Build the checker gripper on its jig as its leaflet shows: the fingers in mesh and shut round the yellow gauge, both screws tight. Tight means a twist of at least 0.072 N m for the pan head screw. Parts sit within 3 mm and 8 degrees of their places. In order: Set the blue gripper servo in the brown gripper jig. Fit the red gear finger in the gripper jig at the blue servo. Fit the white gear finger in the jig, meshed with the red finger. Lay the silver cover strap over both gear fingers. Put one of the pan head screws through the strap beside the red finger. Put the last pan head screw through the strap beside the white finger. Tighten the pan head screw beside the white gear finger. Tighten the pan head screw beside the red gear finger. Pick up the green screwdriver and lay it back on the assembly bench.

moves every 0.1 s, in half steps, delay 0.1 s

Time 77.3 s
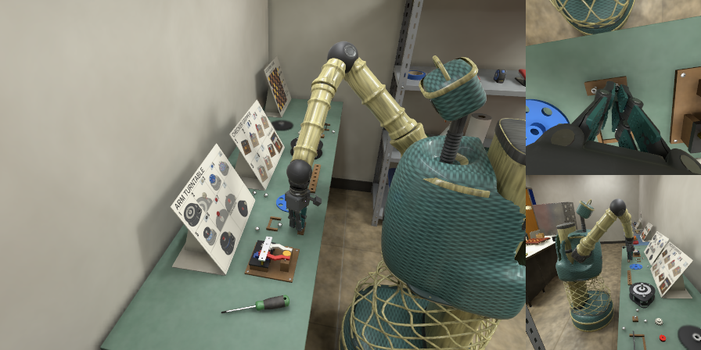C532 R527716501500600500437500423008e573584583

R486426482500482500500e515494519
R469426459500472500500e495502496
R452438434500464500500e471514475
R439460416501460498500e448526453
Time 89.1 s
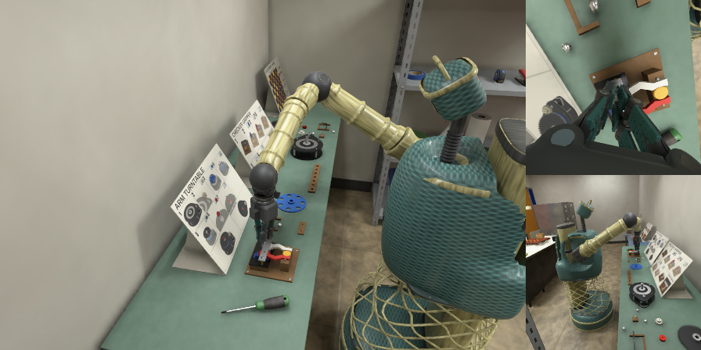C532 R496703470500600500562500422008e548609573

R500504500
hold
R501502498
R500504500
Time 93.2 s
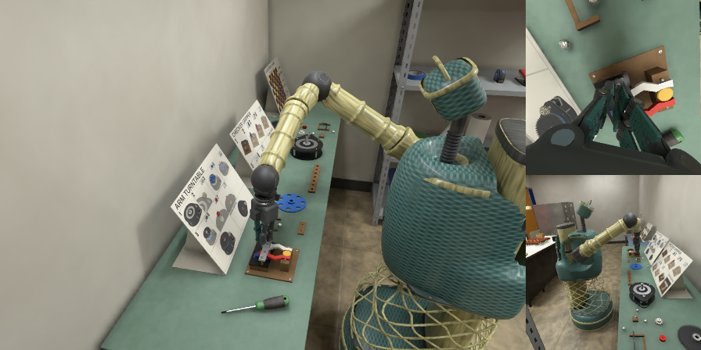C532 R496705470498600497563499422010e548609574

R526500512e511490516
R520498520e510496523
R500500513e503504512
R480500503e494510498
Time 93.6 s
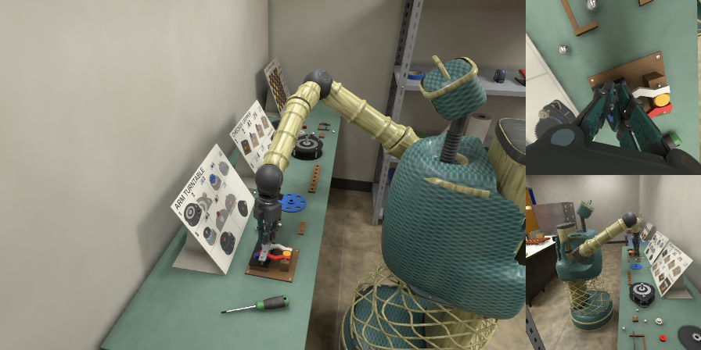C532 R499705472496600497563500422010e550608577

R475500486e488510483
R481500478e488504476
R504502485e498496486
R522500497e507490500
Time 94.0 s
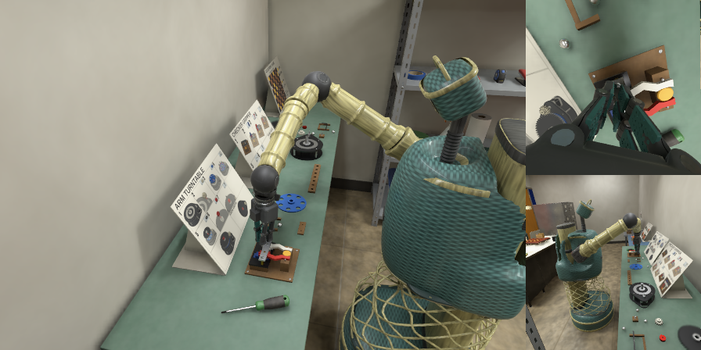C532 R495705469497600497563499422011e548609573

R526500512e511492516
R520500520e509496522
R500498513e502504514
R480498503e494508498
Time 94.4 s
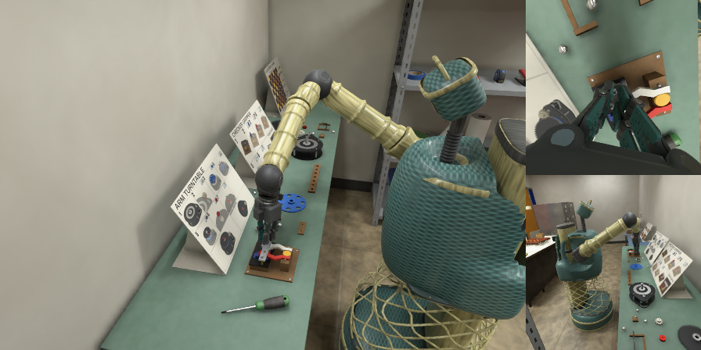C532 R499705472496600497563500422010e550608577

R475500486e489510482
R483500479e490506477
R504500485e498498486
R522500497e506490499
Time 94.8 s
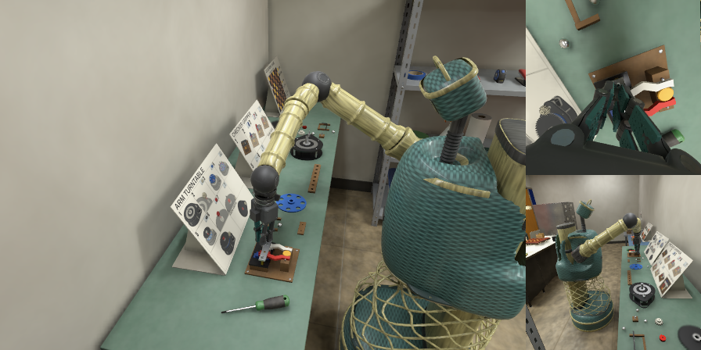C532 R496705469497600497563499422011e548609573

R526500512e509490514
R520500520e509496522
R500500513e503504512
R479500501e492510497
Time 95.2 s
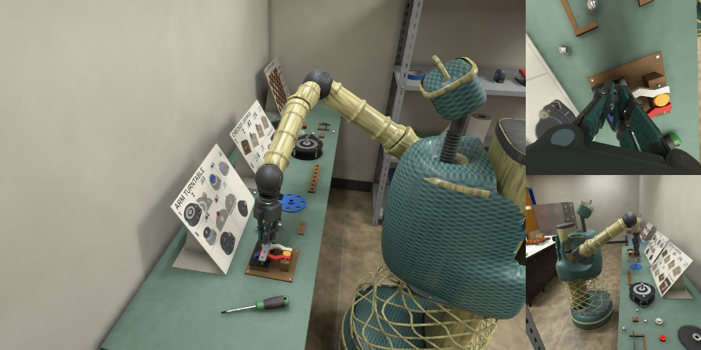C532 R499705472496600497563500422011e550608576

R475500486e488510483
R483500479e490504477
R504500485e498498486
R522500497e506490499
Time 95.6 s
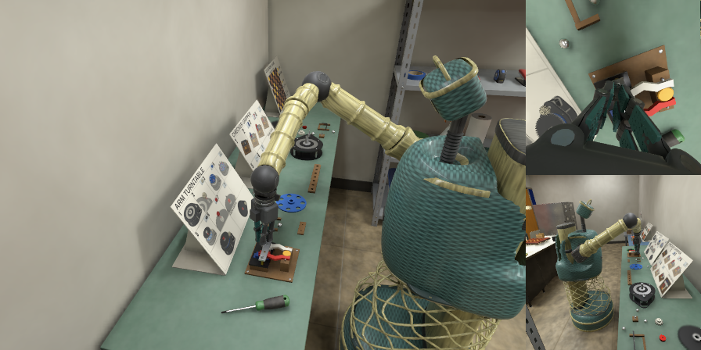C532 R496705470497600497563499422010e548609574

R526500512e511490516
R520500520e510496520
R500500513e503504512
R480500503e494510498
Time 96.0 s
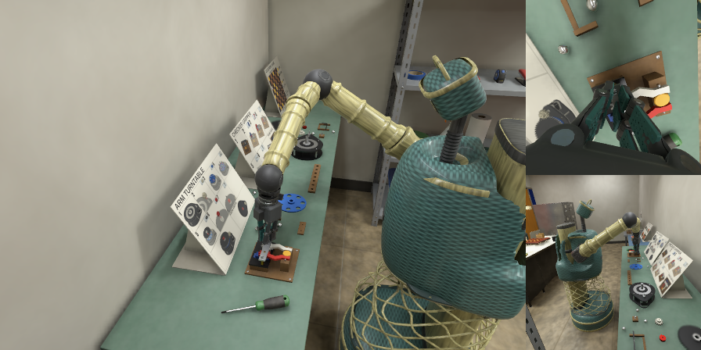C532 R499705472496600497563500422010e550608576

R475500486e488510483
R481500478e488506476
R504500485e496498485
R522500497e506492502
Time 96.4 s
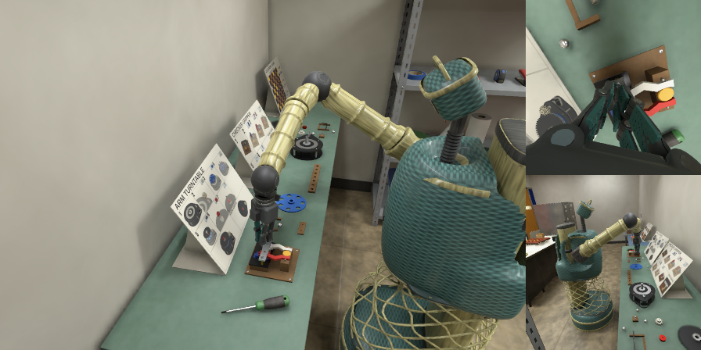C532 R495705470497600497563499422010e548609574

R526500512e511492516
R520500520e509496522
R500498513e502502514
R480498503e494508498
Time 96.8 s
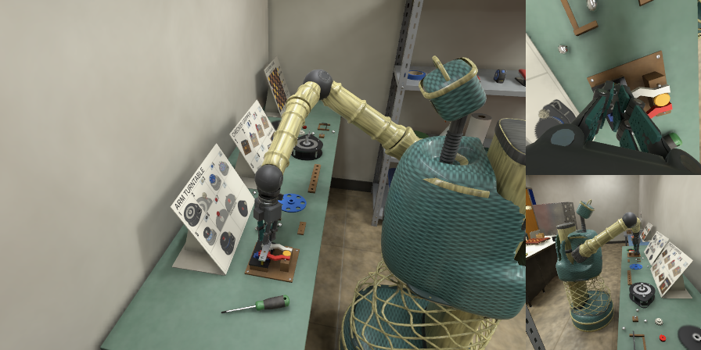C532 R499705472496600497563500422010e550608576

R475502486e489510482
R483502479e488506476
R504500485e498498486
R522498497e506492499
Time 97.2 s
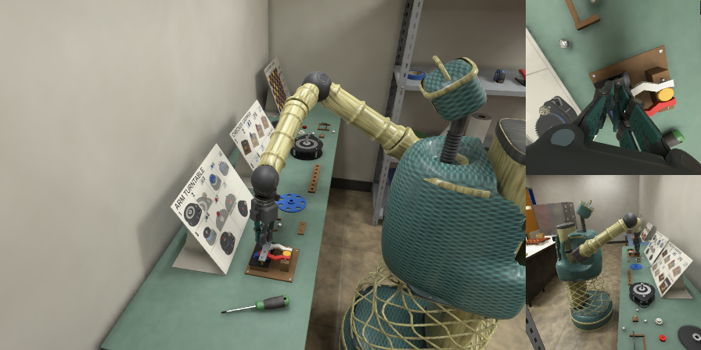C532 R496705470497600497563499422010e548609574

R526500512e511492516
R520500520e510494523
R500498513e502502511
R480498503e492510497
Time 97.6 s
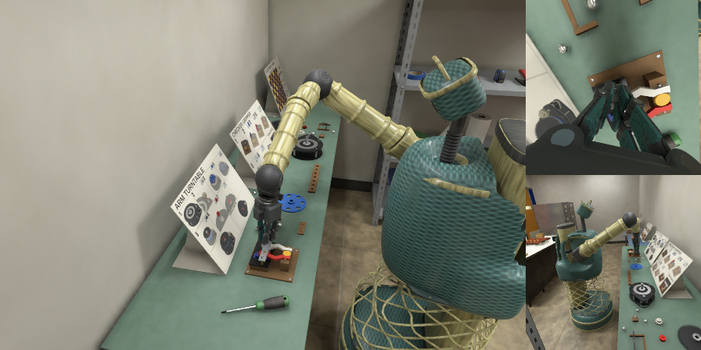C532 R499705472496600497563500422010e550608576

R475502486e488510483
R481502478e488506476
R506506482e496500485
R522506494e506494499
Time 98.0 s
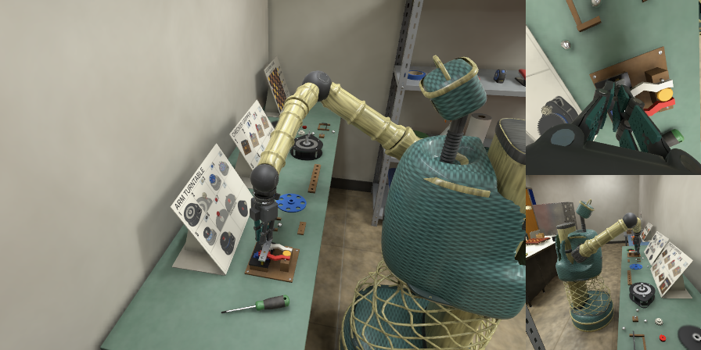C532 R496704470498600497563499422010e548609574

R526502512e511492516
R520506523e509498524
R495506519e502504517
R480506507e493510500
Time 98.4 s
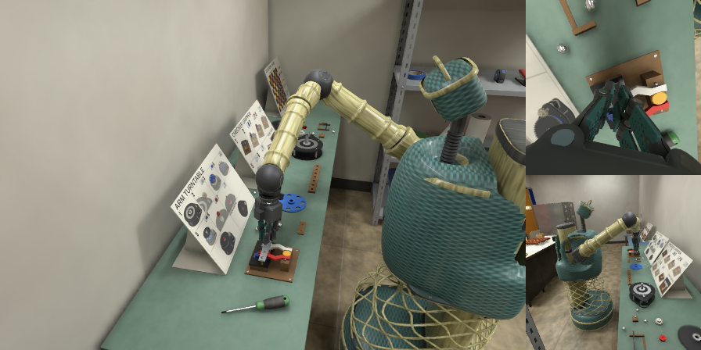C532 R499705472496600497563500422010e550608576

R482502491e491508488
R493506482e492504484
Re495502486
hold
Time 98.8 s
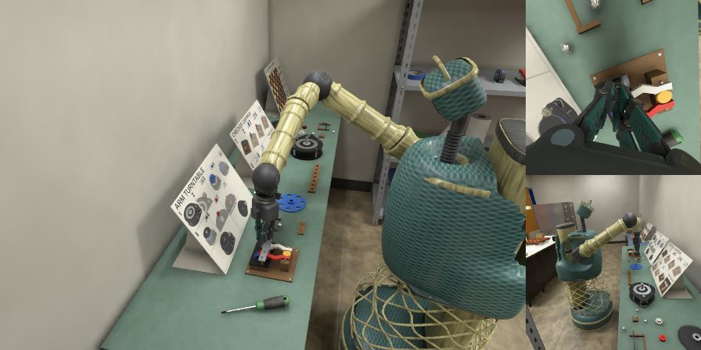C532 R497705471497600497563499422010e549609574

hold
R500498500
hold
hold
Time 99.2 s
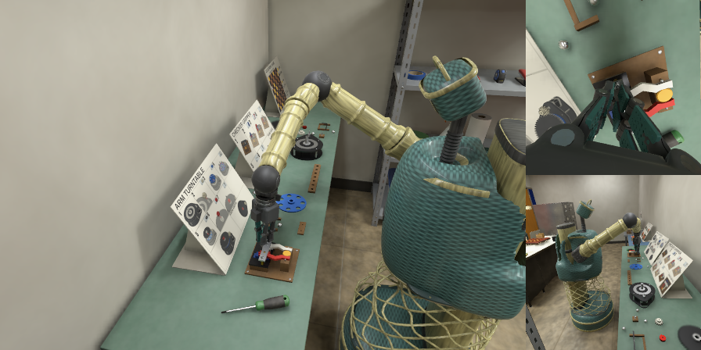C532 R496705470497600497563500422010e549609574

hold
R508500496
R516500495
R521500506
R519500517
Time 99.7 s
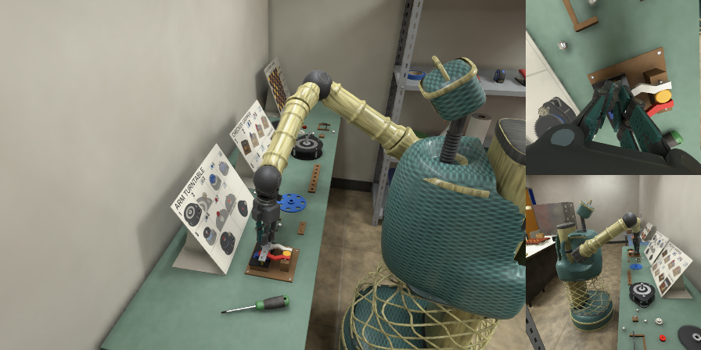C532 R498705471496600497563500422012e550608575

R502498514e500506513
R479498501e490514497
R472502484e485512481
R483506472e486508472
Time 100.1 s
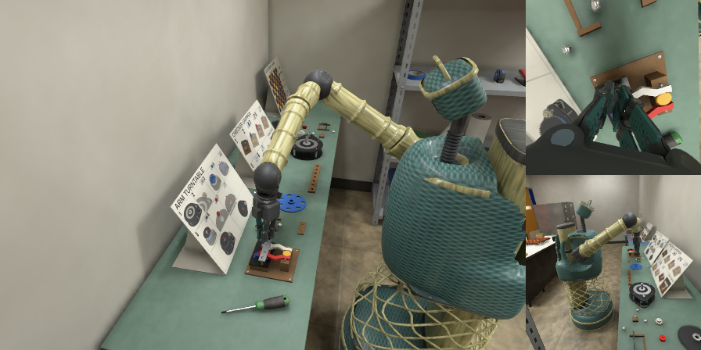C532 R496704472497600497563499422010e549609575

R506506479e495500484
R522504497e506494502
R529500515e511492518
R524498521e512494524
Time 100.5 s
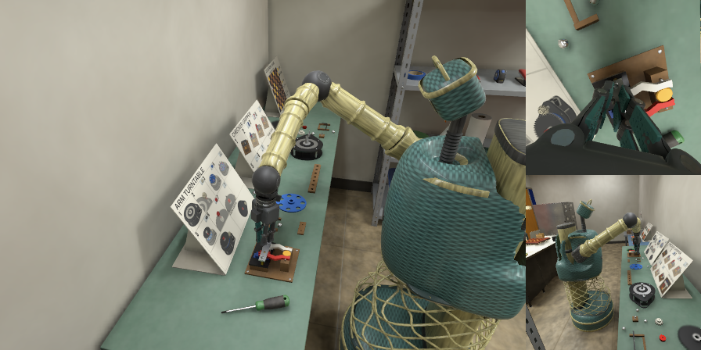C532 R498705471496600497563500422012e549608575

R502498514e504502515
R479500501e492510497
R474502485e487510480
R485506474e486508472
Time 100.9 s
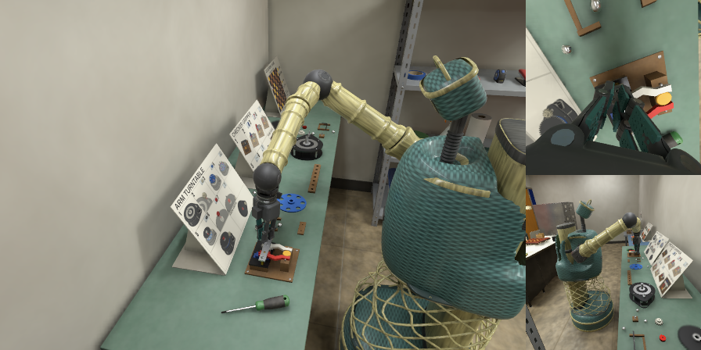C532 R496704472497600497563499422010e549609575

R504506478e495500484
R522504497e506492502
R528504516e513492520
R518506526e511498528
